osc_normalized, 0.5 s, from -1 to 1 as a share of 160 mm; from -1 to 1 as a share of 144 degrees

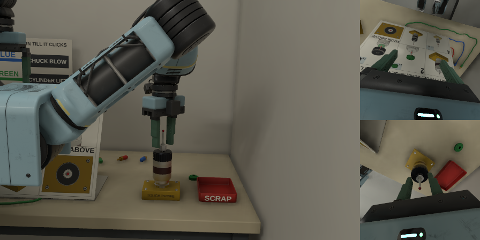R 383 -473 1049, 0 0 -100, 73 -69 0, 40. L 360 -65 1196, 0 0 -100, 0 100 0, 110. Base. Camera -581 -514 1289, 98 0 -18, 0 -100 4

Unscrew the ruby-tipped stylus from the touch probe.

[0.002, -0.001, -0.052, 0.000, 0.000, 0.000, 0.27, 0.000, 0.000, 0.000, 0.000, 0.000, 0.000, -1.00, 0.000, 0.000, 0.000]
